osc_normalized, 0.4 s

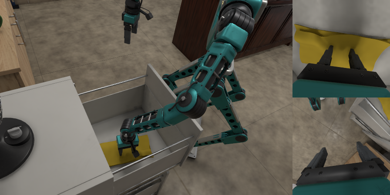R 468 62 751, 0 0 -100, 0 100 0, 94. L 322 482 387, 0 0 -100, 85 53 0, 51. Camera 195 942 1326, 11 -66 -74, -95 -28 11

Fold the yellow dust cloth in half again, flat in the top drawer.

[0.000, 0.000, 0.000, 0.000, 0.000, 0.000, -1.00, 0.003, 0.000, -0.002, 0.000, 0.000, 0.000, 0.02]
